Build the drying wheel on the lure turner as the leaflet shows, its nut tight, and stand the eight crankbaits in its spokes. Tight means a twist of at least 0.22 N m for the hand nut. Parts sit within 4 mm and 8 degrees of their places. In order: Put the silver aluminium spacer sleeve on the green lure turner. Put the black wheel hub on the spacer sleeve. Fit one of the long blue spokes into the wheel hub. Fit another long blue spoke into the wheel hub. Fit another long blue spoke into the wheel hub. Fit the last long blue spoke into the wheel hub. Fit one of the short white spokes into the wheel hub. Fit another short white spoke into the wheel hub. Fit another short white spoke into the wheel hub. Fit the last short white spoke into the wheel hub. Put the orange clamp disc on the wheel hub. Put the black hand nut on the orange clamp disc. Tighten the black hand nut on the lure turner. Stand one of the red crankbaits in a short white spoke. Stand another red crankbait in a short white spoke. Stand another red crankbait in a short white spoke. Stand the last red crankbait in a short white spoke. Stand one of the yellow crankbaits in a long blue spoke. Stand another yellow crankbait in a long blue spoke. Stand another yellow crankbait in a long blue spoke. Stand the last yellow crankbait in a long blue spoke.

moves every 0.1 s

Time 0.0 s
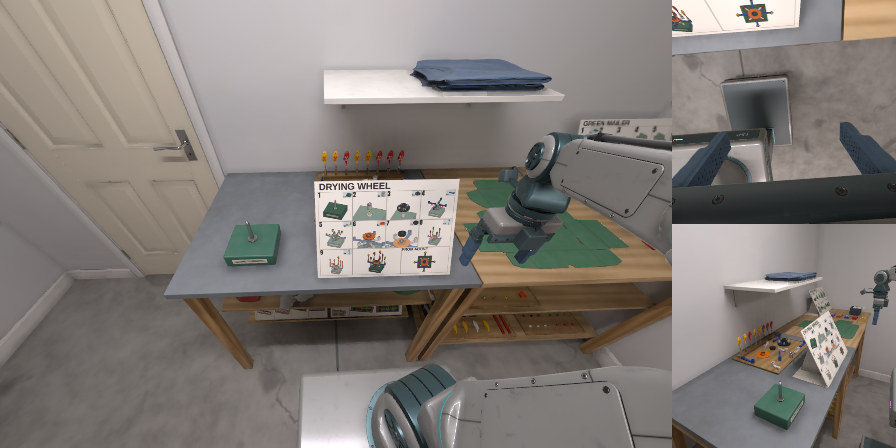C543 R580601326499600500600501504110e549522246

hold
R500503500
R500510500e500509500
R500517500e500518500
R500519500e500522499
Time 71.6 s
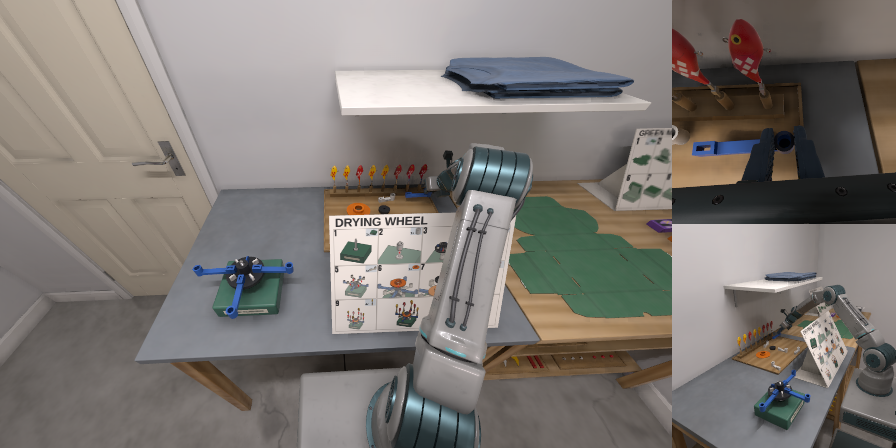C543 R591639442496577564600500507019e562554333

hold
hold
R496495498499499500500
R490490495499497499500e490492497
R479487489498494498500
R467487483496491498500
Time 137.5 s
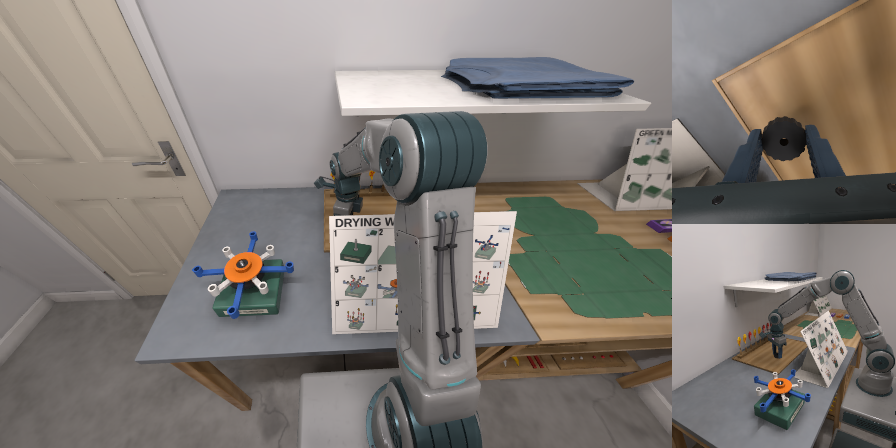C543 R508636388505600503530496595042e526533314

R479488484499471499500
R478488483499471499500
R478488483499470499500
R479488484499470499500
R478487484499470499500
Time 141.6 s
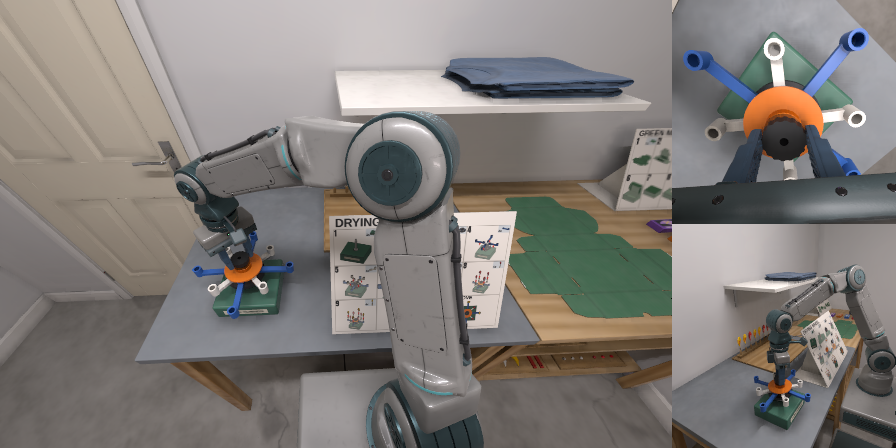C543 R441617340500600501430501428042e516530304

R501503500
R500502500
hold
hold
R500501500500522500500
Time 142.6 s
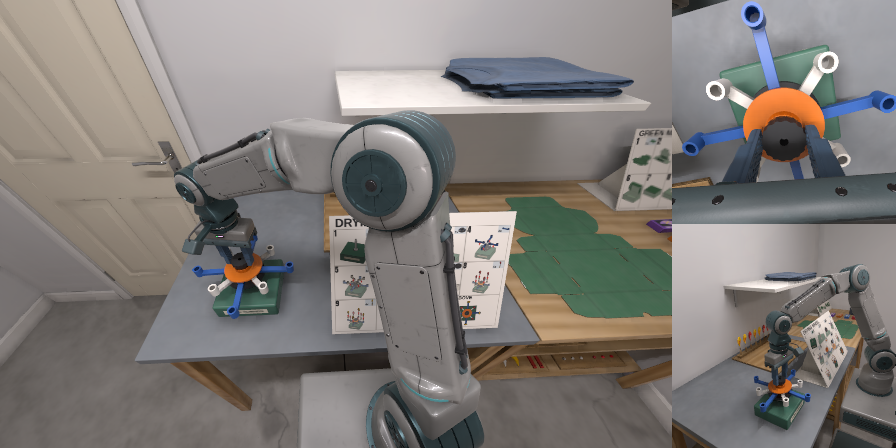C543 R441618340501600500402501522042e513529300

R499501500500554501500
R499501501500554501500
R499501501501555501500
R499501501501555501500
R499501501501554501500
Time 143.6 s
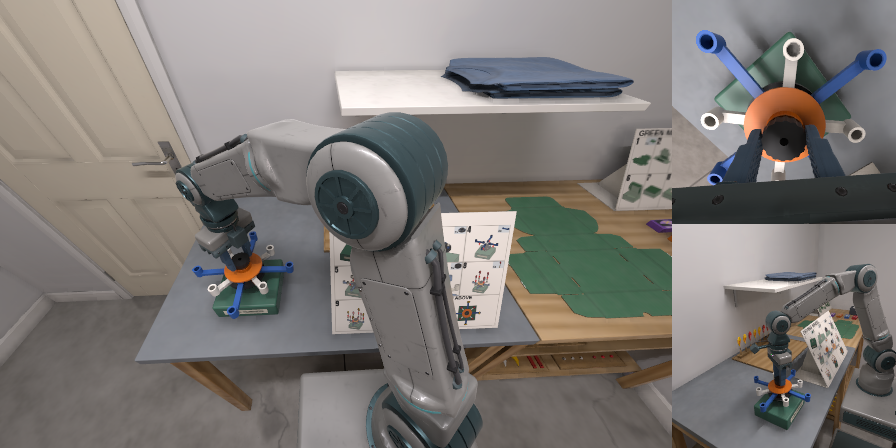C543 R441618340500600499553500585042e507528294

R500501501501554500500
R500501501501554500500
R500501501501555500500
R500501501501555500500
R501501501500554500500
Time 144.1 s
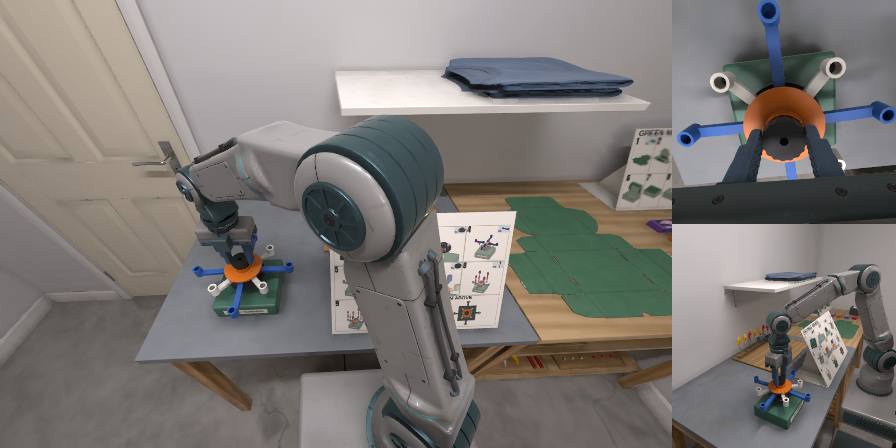C543 R441618341501600500600499500042e505528291

R501501501500554500500
R501501500501554500500
R501501500501554500500
R500501500500554501500
R500501500500554501500
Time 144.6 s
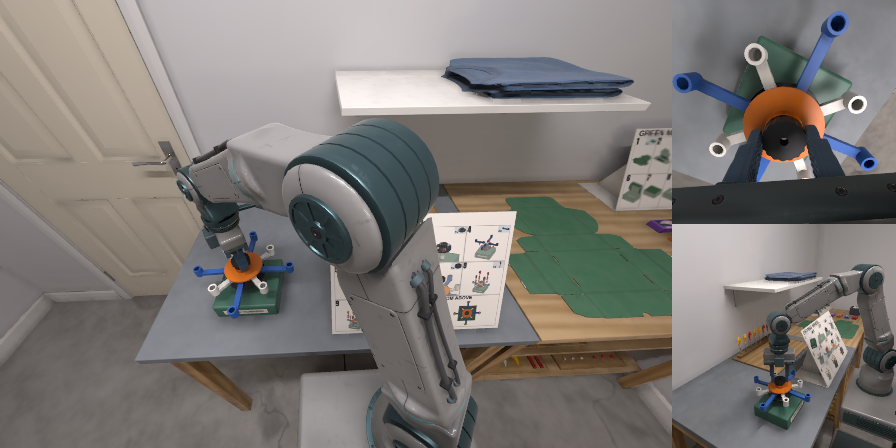C543 R441618340501600500545499411042e503527288

R500501500501554500500
R500501499501554500500e494500491
R500501499501554501500
R500501499501551501500
R500500500501532500500
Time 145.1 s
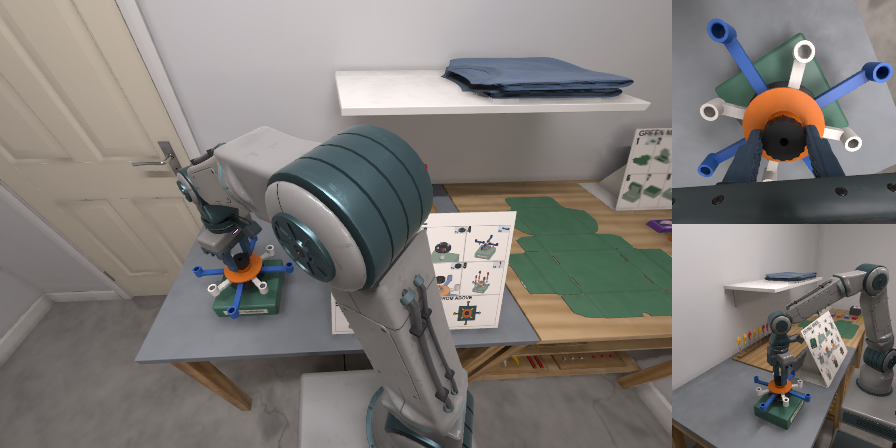C543 R441618340500600500453500412042e501527284

hold
R500500500500502500500
hold
hold
R500501500500500500514
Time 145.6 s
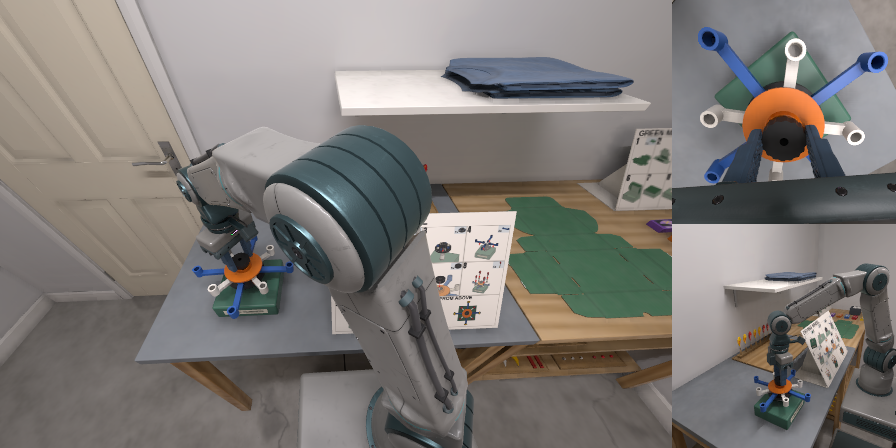C543 R441618340500600500449500414042e501527284

R500501500500500500510
hold
hold
R501499500500496500500
R501499500500478499500
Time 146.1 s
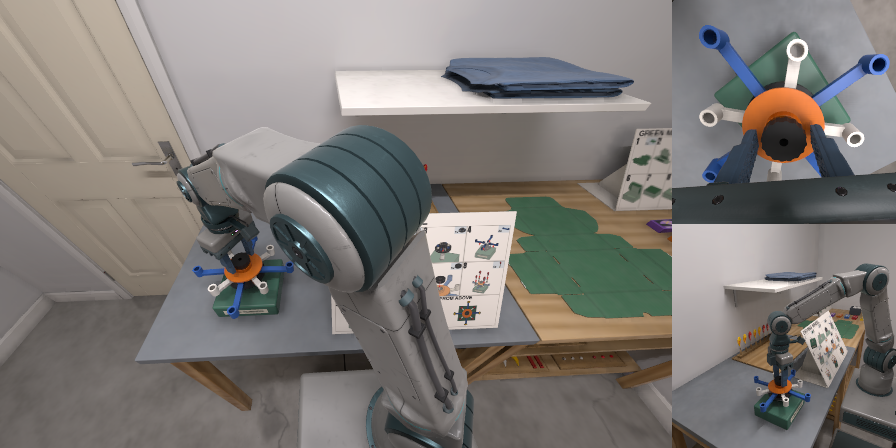C543 R441618340500600500455500411052e501527284

R501500501500459499500
R500500501500450500500
R500500501500449500500
R500499500500448500500
R500499501500448500500
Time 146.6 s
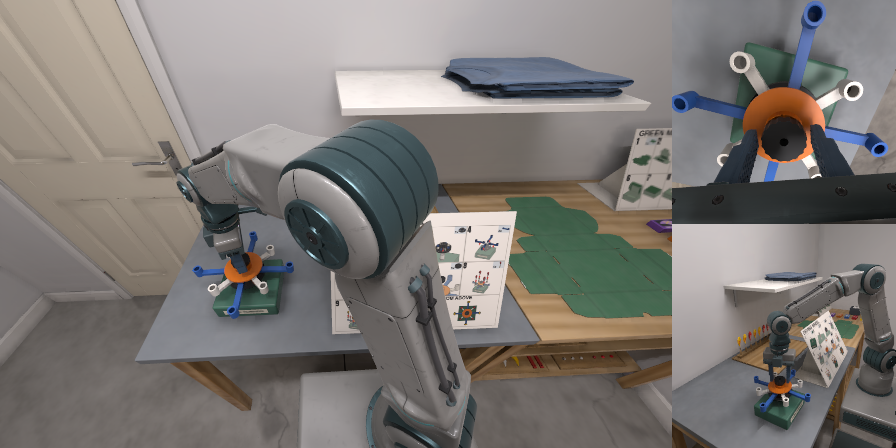C543 R441618340500600500545500411052e503527287

R500500501500448500500
R500500500500448500500
R500500500500448500500
R500499501500449500500
R499500501500449499500
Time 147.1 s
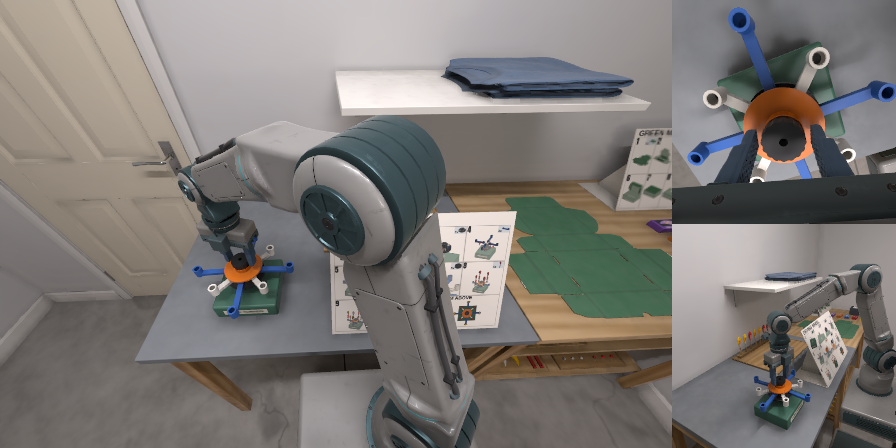C543 R441618341500600500599500486052e505527290

R499500500500448499500
R500500500500448500500
R500500500500448500500
R500500500500448500500
R499500500500448500500
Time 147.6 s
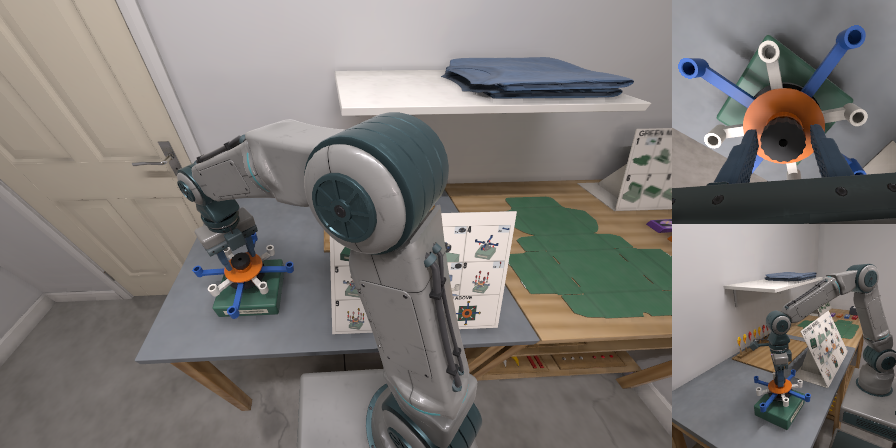C543 R441618341500600500567500574052e507528293

R499500500500449499500
R500500499501449499500
R500500499500448500500
R500499499500448500500
R500500499500448500500e502501503
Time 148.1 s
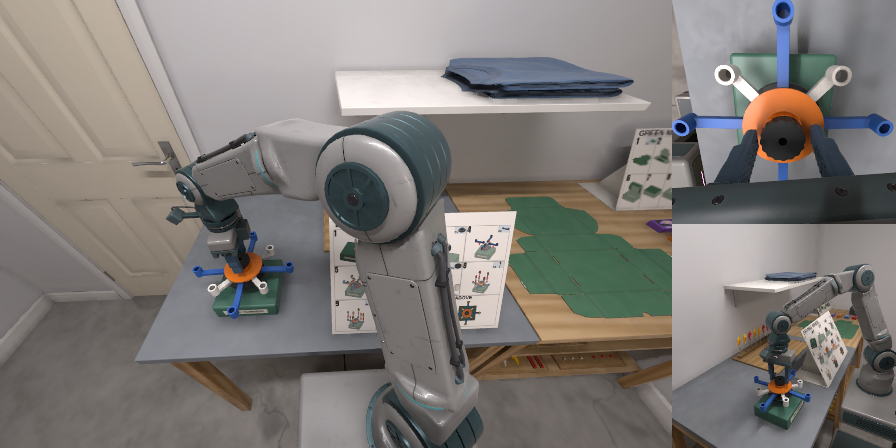C543 R440618340500600500477500597052e509528296

R499500499500448500500
R500500499500449500500
R501500500501449500500
R501500500501448500500
R501500499500448500500
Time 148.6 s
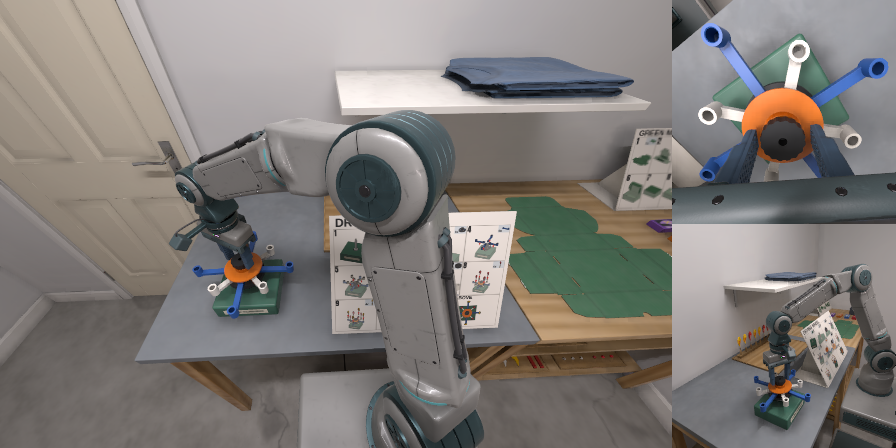C543 R441618340500600500407500536052e511528298

R501500499500448500500
R501500500500448500500
R500500500500449500500
R500500500500449500500
R501500500501448500500
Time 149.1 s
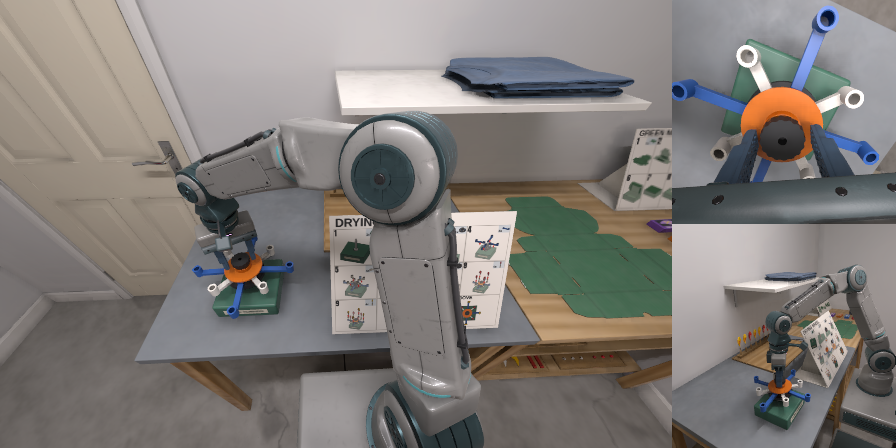C543 R441618340500600500417500444052e515529303

R502500500501452500500
R501500500500470500500
R500500500500489500500
hold
hold
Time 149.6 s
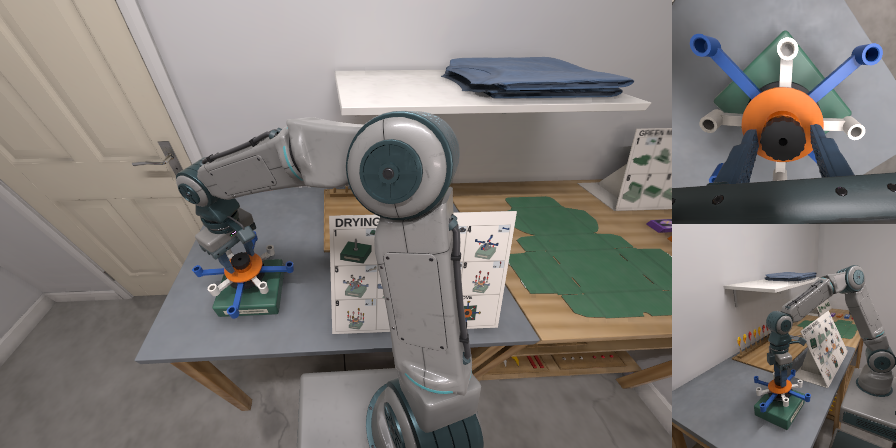C543 R441618340500600500443500418052e516530305

R500500500500500500480
hold
hold
hold
R500500499499512500500
R499500499499533500500
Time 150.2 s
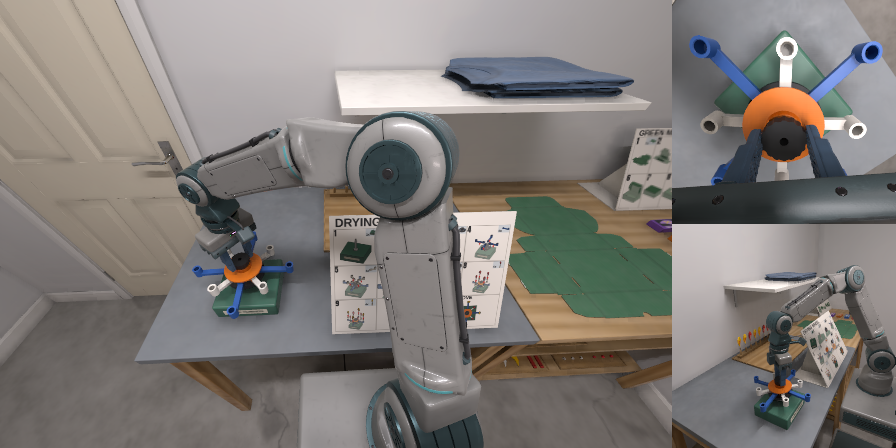C543 R441618340500600500438500422043e516530305

R499500499499547500500
R499500499499551500500
R499500499500552501500
R499500500500553501500
R498500500499553501500
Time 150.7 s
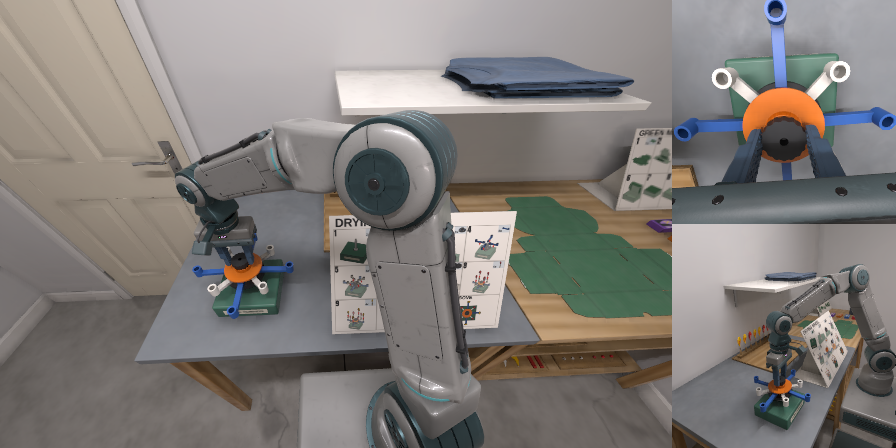C543 R441618340501600500400501503043e513529300

R498500500500552501500
R498499500500552501500
R498500501500552501500
R499500501500552501500
R499500501500552501500
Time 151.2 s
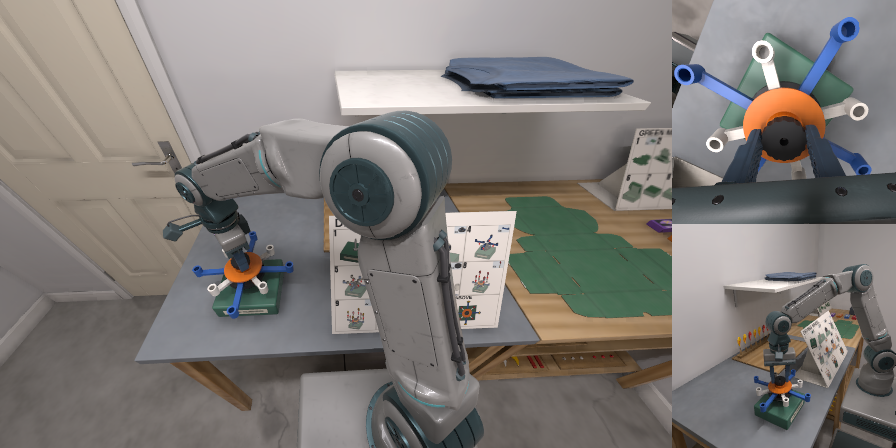C543 R441618340501600500439501579043e510528297

R499500501500552501500
R499500501500552501500
R499500501500552501500
R500499501500552501500
R500499501500552501500
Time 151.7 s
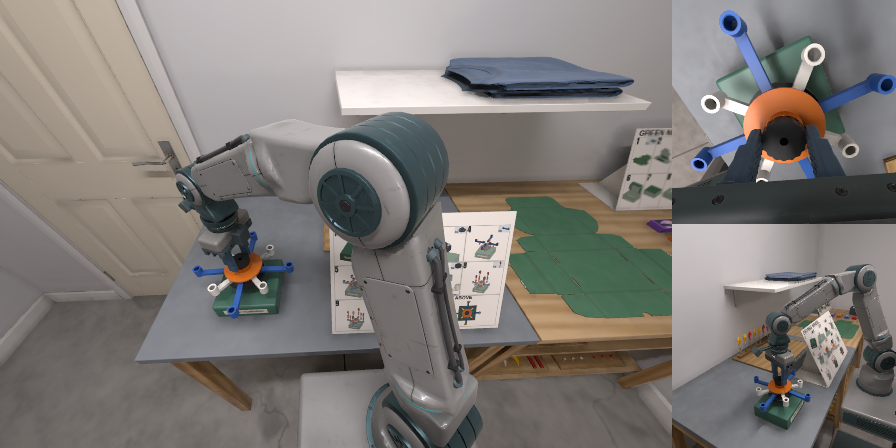C543 R441618340500600499540500592043e508528294

R500499501500553501500
R500500501500553500500
R501500501500552500500
R501500501500552501500
R501500500500552500500
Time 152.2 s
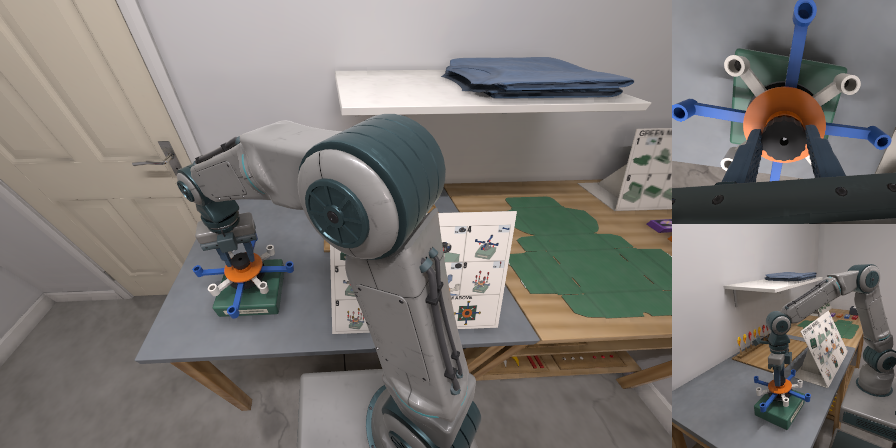C543 R441618341500600500598500518043e506527291

R501500500500552500500
R501500500500552501500
R501499500500552501500
R501499499500553501500
R501499499500553500500
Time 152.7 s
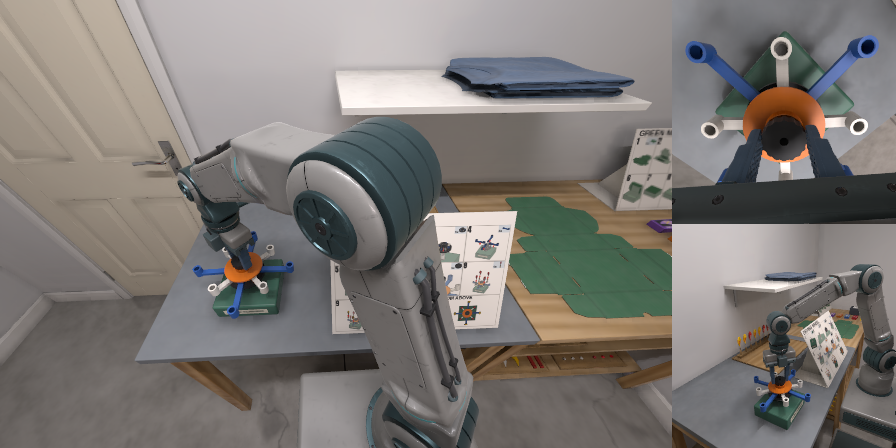C543 R441618340500600499570499429043e504527288

R501499499500552500500
R501499499501552501500
R500499499500552500500
R500499498500552500500
R500499498500552500500e494500491
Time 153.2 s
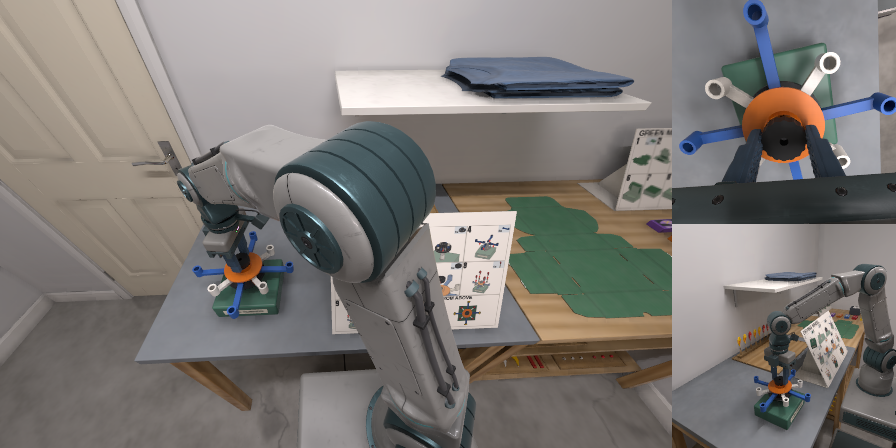C543 R441618340500600500481500402043e502527286

R500499499500540500500
R500499499500520500500
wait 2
R500499499500500500514
R500499499500500500510
hold
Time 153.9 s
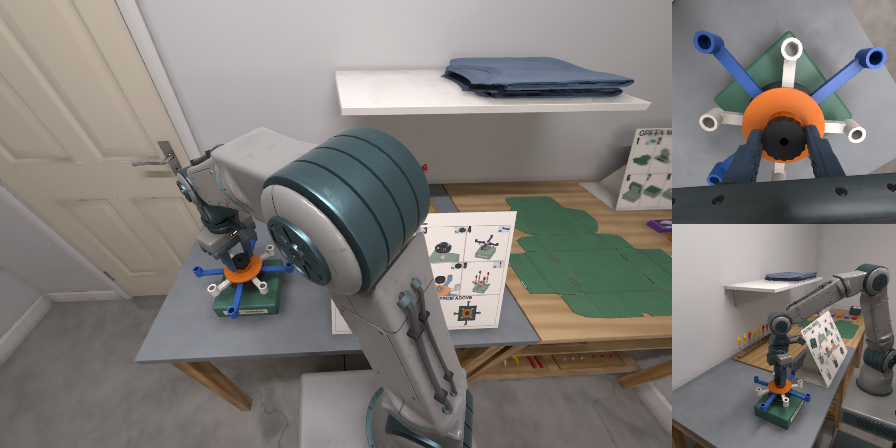C543 R441618340500600500446500416043e500528284

hold
hold
hold
hold
hold
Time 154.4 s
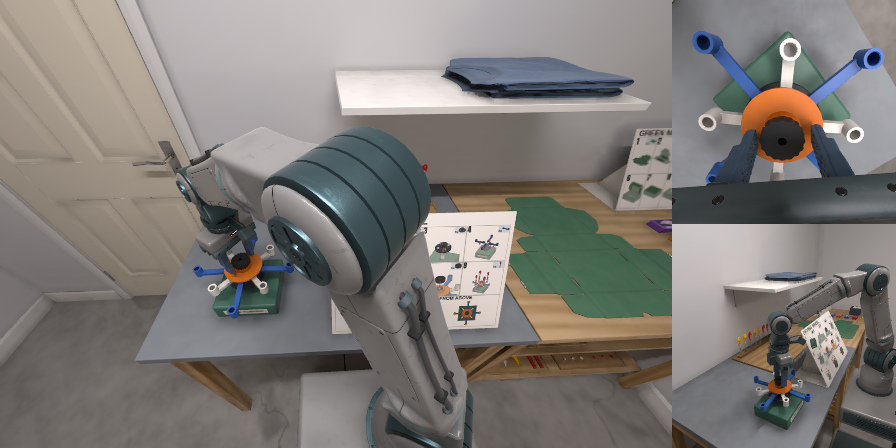C543 R441618340500600500446500416053e500528284

R500500500500496500500
R501500501500478500500
R501500502500459500500
R501500502500450500500
R501500501500448500500
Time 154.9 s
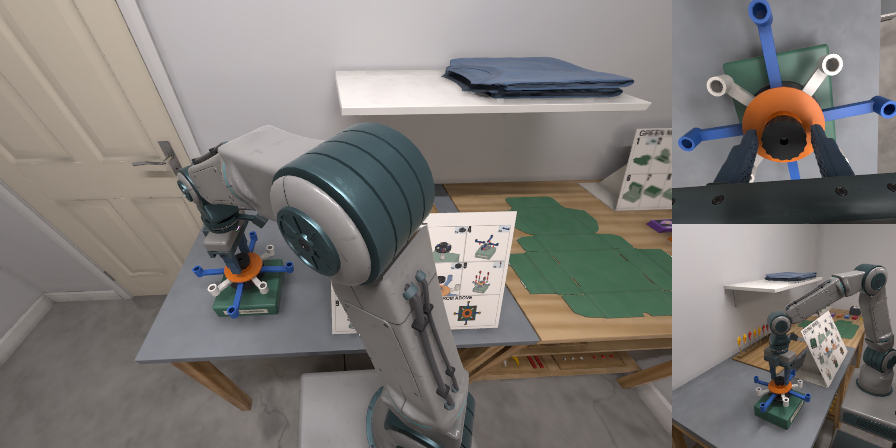C543 R441618340500600500504500400053e502527286

R501500500501448500500
R500500500500448500500
R500500500500448500500
R500500501500448500500
R500500501500448500500
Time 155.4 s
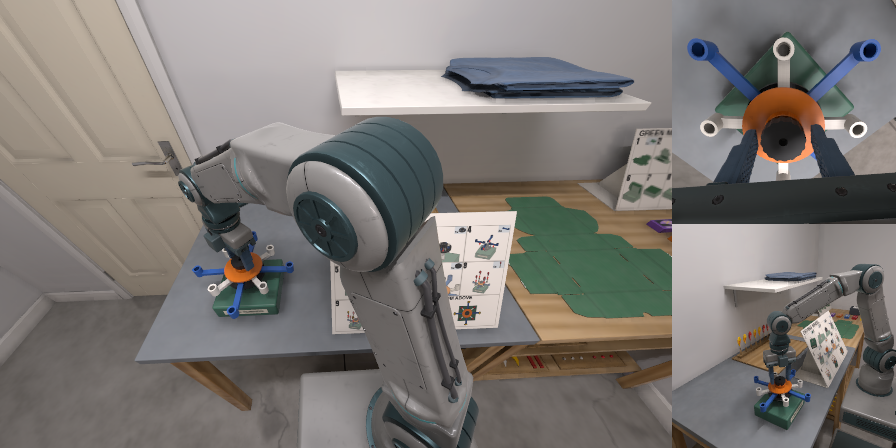C543 R441618340500600500585500447053e504527288

R500499501500448500500
R499500500500448499500
R499500500501448500500
R499500500500448500500
R500500500500448500500
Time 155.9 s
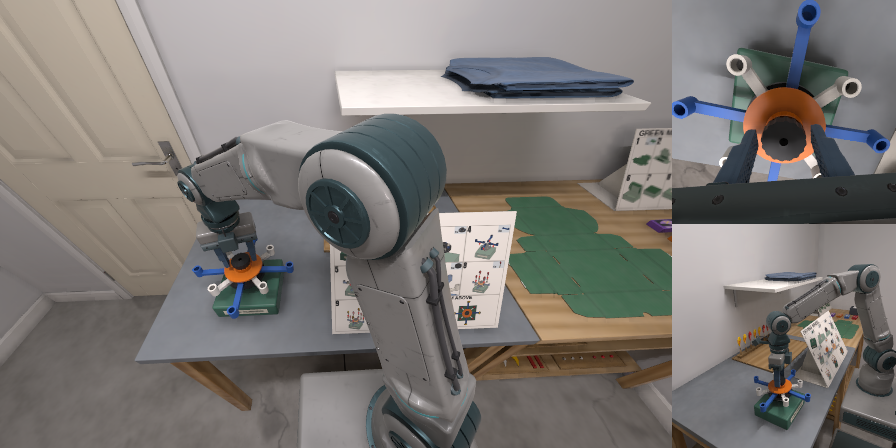C543 R441618341500600500595500531053e506527291

R500500500500448500500
R500500500501448499500
R499500500501448499500
R499500499500448500500
R500500499500448500500
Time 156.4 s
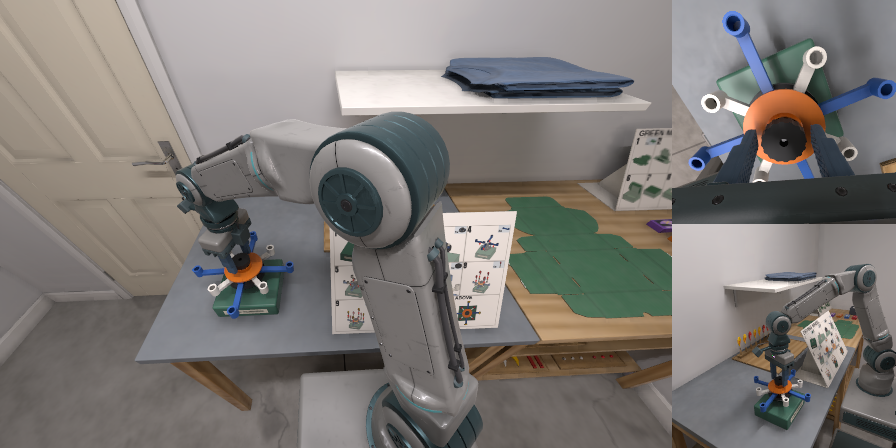C543 R440618340500600500518500598053e508528294

R500500500500448500500
R500500499500448500500
R500500499500448500500
R500500499501447500500
R500500499501448500500e502500503
